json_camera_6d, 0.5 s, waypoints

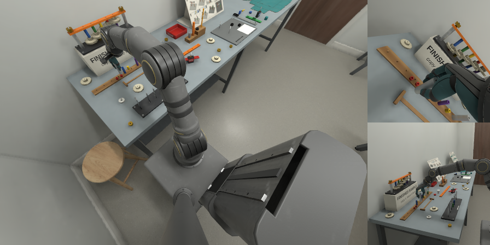R -344 -288 644, 0 44 90, -73 -61 30, 11, tips 13 29 104, 20 53 105, 6 52 105. Base. Camera 552, 0 -44 -90
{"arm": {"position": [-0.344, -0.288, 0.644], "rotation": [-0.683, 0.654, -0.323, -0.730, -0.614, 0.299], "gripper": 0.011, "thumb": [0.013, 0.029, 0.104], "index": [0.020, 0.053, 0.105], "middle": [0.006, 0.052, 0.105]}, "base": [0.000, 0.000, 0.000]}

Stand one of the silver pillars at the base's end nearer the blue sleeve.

{"arm": {"position": [-0.206, -0.306, 0.615], "rotation": [-0.672, 0.664, -0.328, -0.740, -0.600, 0.303], "gripper": 0.000, "thumb": [0.014, 0.038, 0.102], "index": [0.019, 0.049, 0.104], "middle": [0.006, 0.048, 0.104]}, "base": [0.000, 0.000, -0.001]}
